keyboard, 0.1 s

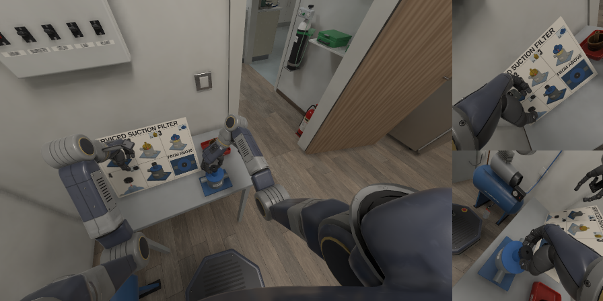R -54 606 383, 1 100 0, -89 1 -46, 28, tips 14 25 124, 24 67 125, 6 69 125, -10 40 62, -21 39 56. L -363 483 334, 0 100 0, 25 0 -97, 44, tips 15 -18 124, 23 -76 125, 6 -77 125, -10 -41 66, -21 -39 59. Base. Camera 750, 0 78 63, 100 0 0

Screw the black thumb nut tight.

R> w1 e11 x15 ring 0 0 -2
